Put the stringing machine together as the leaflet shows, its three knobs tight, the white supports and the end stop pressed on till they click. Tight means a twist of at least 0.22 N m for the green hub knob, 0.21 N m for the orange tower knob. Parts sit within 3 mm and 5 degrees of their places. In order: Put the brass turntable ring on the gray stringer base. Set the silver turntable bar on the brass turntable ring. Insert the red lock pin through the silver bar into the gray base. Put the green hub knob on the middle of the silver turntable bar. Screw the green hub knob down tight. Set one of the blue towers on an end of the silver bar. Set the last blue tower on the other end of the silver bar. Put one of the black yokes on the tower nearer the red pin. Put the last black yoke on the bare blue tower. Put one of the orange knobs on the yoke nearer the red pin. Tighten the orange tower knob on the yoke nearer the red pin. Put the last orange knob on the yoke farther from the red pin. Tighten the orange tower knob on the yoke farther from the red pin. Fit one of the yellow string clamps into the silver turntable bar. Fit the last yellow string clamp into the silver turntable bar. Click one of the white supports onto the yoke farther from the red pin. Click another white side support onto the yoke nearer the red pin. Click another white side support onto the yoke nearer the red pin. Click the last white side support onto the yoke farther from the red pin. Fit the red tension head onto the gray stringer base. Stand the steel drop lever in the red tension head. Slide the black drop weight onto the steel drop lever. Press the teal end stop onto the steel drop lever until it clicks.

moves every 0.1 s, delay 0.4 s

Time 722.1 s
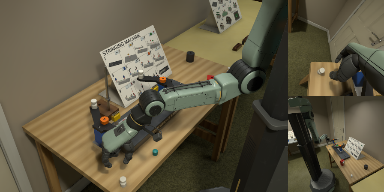C536 R479705419498600502406499465023t520526649i520586650m508552589r486548579e588636458

R501502498
hold
hold
hold
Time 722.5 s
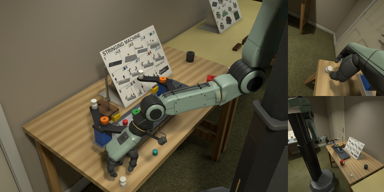C536 R482710416500600500410500457023t520526649i520586650m508552589r486548579e588636458

R500501500
R500502500
R500504499
R500506499
R500509499
R500510499
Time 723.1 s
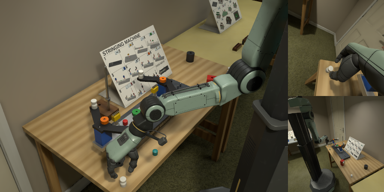C536 R482711416500600499410500457023t520526649i520586650m508552589r486548579e587636458

R500511499
R500511500
R500511500
R500510500
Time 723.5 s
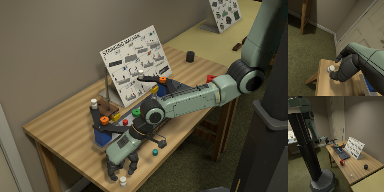C536 R482715415500600499410500457023t520526649i520586650m508552589r486548579e586636457

R501509499
R501508500
R500504500
R500502501
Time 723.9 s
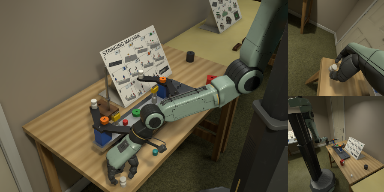C536 R482719415500600499410500457023t520526649i520586650m508552589r486548579e585636457

hold
hold
hold
Rt500504500i500497500
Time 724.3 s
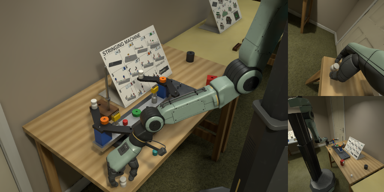C536 R482722415500600499410500457023t520526649i520586650m508552589r486548579e584635457

Rt500506500i500496500
Ri500496500
Rt499505500i500496500
Rt499504500i500496500
Rt500504500i500495500
Rt500504500i500495500
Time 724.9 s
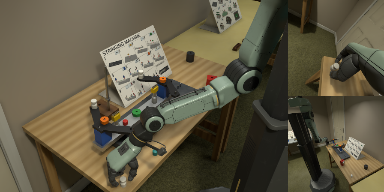C536 R482722415500600499410500457019t520530649i520584650m508552589r486548579e584635457

Rt500505500i500495500
Rt500505500i501495500
Rt500505500i500499500
R501500500500499500500t501508497i501491497m500500499r500500499
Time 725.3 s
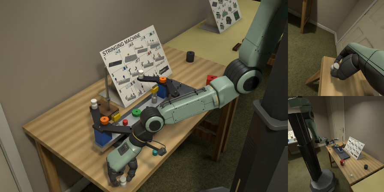C536 R482722415500600499410500457011t519535649i520579650m508552589r486548579e584635457

Rt502517494i503482494m500500496r500500497
Rt503524490i505474490r500500496
Ri504476491m500500496r500500496
Ri503476491m500500496r500500497
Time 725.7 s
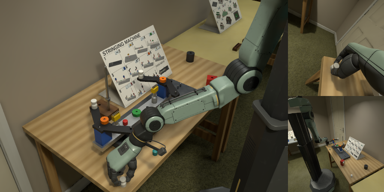C536 R482722415500600499410500457006t519539649i521576651m508552589r486548579e584635457

Rt503522492m500500496r500500497
Rm500500496r500501497
hold
Rt503523492m500500496r500501497
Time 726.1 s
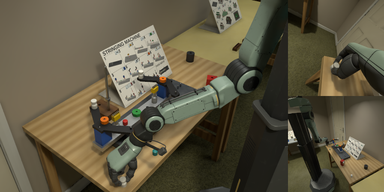C536 R482722415500600499410500456002t519541648i522574650m508552585r486548575e584635457

hold
Rm500501497r500501497
hold
hold
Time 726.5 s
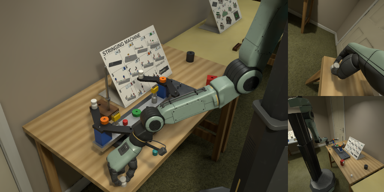C536 R482722415500600499410500456003t519541648i521573650m508553580r486549571e584635457

Rr500501499
hold
R500500500
hold
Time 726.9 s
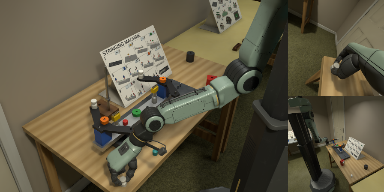C536 R482722415500600499410500456003t519541648i521573650m508554576r486551568e584635457

R500498500
R500495500
R500490500
R500483500
R500475501
R501469504500499500500
R501466509500498500500
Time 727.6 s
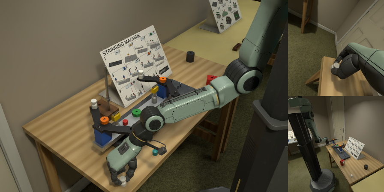C536 R482721415500600499410500456003t519541648i521573650m508554576r486551567e585635457

R503465514500497500500
R504464518499496499500
R505464519500496499500
R505464520500495500500
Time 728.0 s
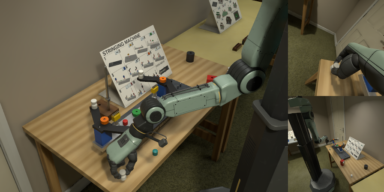C536 R482708416500600499411499455003t519541648i521573650m508554576r486551567e589636459

R505465520500495500500
R505466522500495499500
R505468526499495499500
R506472528498494500500
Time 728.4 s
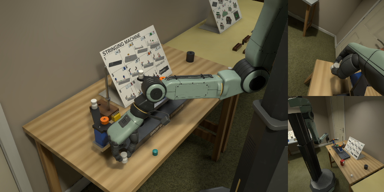C536 R484695423500600499413499451003t519541648i521573650m508554576r486551567e592637460

R507478527498494500500
R506485525499496500500
R505492521499497499500
R504498516
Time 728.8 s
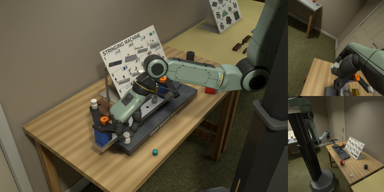C536 R486678434499600497417497444003t519541648i521573650m508554576r486551567e594637463

R502502510
R502503505
R501502502
hold
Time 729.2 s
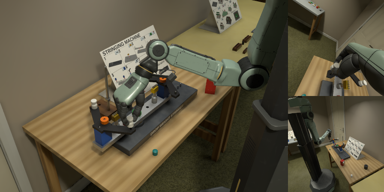C536 R489672443498600495421496439003t519541648i521573650m508554576r486551567e594637464

hold
hold
hold
R499502500
